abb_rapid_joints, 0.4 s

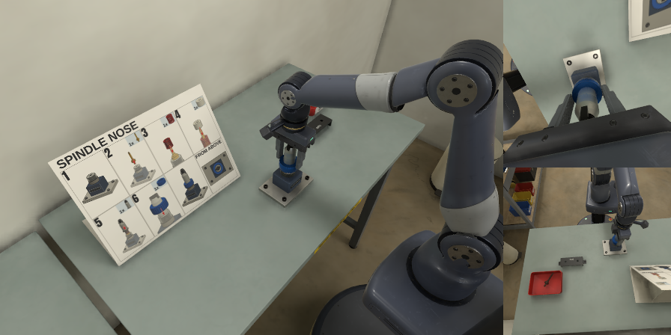R joints -13 30 81 0 69 -88, 509 100 115, 0 0 -100, 98 18 0, 54. Torso joints 455. Base. Camera 66 616 800, 52 -44 -73, -65 -76 0
MoveAbsJ [-12.5,30.3,81.2,0.1,68.7,-88.0], vmax, fine, tool0;
g_MoveTo 54.3;
Set_torso [455.0];
Set_base [0.0,0.0,0.0];

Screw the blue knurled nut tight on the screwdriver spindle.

MoveAbsJ [-12.4,30.2,81.3,0.2,68.6,-36.7], vmax, fine, tool0;
g_MoveTo 41.4;
Set_base [-0.1,0.2,0.0];
